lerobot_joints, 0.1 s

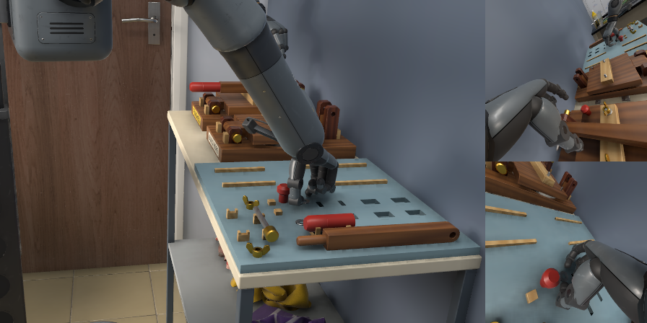R joints 33 97 -80 106 -58 7 138, 444 -343 818, -1 0 -100, 90 44 -1, 16, tips 17 24 108, 26 69 108, 6 44 75, -13 40 67. L joints 56 66 -52 81 120 -56 -54, 652 234 978, 8 -19 -98, -38 90 -21, 56, tips 17 3 124, 28 -95 125, 6 -44 75, -13 -41 66. Torso joints 676. Base. Camera -91 -1167 1246, 41 85 -34, 91 -41 6
{"right_j1.pos": 33.2, "right_j2.pos": 97.2, "right_j3.pos": -79.9, "right_j4.pos": 106.2, "right_j5.pos": -58.2, "right_j6.pos": 6.6, "right_j7.pos": 138.3, "right_grip.pos": 17, "right_thumb_x.pos": 17.5, "right_thumb_y.pos": 23.7, "right_thumb_z.pos": 107.5, "right_index_x.pos": 26.0, "right_index_y.pos": 68.9, "right_index_z.pos": 108.5, "right_middle_x.pos": 5.6, "right_middle_y.pos": 43.9, "right_middle_z.pos": 75.4, "right_ring_x.pos": -13.1, "right_ring_y.pos": 40.2, "right_ring_z.pos": 67.1, "left_j1.pos": 55.6, "left_j2.pos": 65.9, "left_j3.pos": -51.7, "left_j4.pos": 81.4, "left_j5.pos": 120.2, "left_j6.pos": -56.0, "left_j7.pos": -54.2, "left_grip.pos": 58, "left_thumb_x.pos": 16.8, "left_thumb_y.pos": 2.8, "left_thumb_z.pos": 123.6, "left_index_x.pos": 28.0, "left_index_y.pos": -95.1, "left_index_z.pos": 125.0, "left_middle_x.pos": 5.6, "left_middle_y.pos": -43.8, "left_middle_z.pos": 75.0, "left_ring_x.pos": -13.2, "left_ring_y.pos": -40.8, "left_ring_z.pos": 66.4, "t1.pos": 676.1, "forward.pos": 0.0, "left.pos": 0.0, "turn_left.pos": 0.0}

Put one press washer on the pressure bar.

{"right_j1.pos": 32.6, "right_j2.pos": 96.5, "right_j3.pos": -79.8, "right_j4.pos": 105.6, "right_j5.pos": -58.1, "right_j6.pos": 6.1, "right_j7.pos": 137.8, "right_grip.pos": 12, "right_thumb_x.pos": 17.5, "right_thumb_y.pos": 27.5, "right_thumb_z.pos": 107.5, "right_index_x.pos": 26.1, "right_index_y.pos": 65.7, "right_index_z.pos": 108.5, "right_middle_x.pos": 5.6, "right_middle_y.pos": 43.1, "right_middle_z.pos": 74.9, "right_ring_x.pos": -13.1, "right_ring_y.pos": 39.4, "right_ring_z.pos": 66.6, "left_j1.pos": 55.6, "left_j2.pos": 65.9, "left_j3.pos": -51.8, "left_j4.pos": 81.4, "left_j5.pos": 120.2, "left_j6.pos": -56.0, "left_j7.pos": -54.2, "left_grip.pos": 58, "left_thumb_x.pos": 17.3, "left_thumb_y.pos": 2.2, "left_thumb_z.pos": 123.6, "left_index_x.pos": 28.5, "left_index_y.pos": -95.8, "left_index_z.pos": 124.9, "left_middle_x.pos": 5.6, "left_middle_y.pos": -43.9, "left_middle_z.pos": 75.1, "left_ring_x.pos": -13.2, "left_ring_y.pos": -40.8, "left_ring_z.pos": 66.4, "t1.pos": 676.2, "forward.pos": 0.0, "left.pos": 0.0, "turn_left.pos": 0.0}
